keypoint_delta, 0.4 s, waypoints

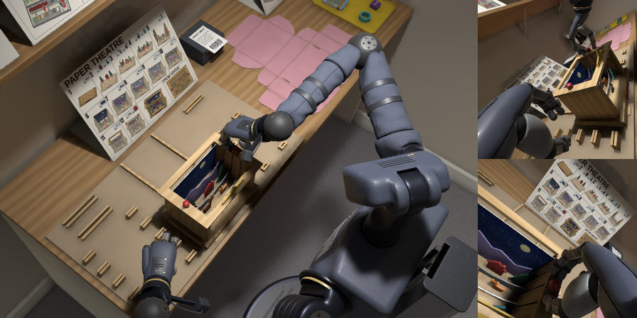R 68 1194 754, 0 100 2, -81 -1 59, 31, tips 15 22 124, 24 68 125, 6 69 125, -10 41 60, -22 40 55. L -89 1181 438, 1 90 44, -1 44 -90, 31, tips 15 -23 124, 24 -70 125, 6 -69 125, -10 -40 66, -21 -39 60. Base. Camera 2194, 6 85 52, 100 -7 0

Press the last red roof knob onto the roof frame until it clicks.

R501482502503500497496500503t500499500i499500500m500501500r500500504l500500503 L500500500500502496500498504t500500500i500500500m500500500r500500500l500500500 B500500500
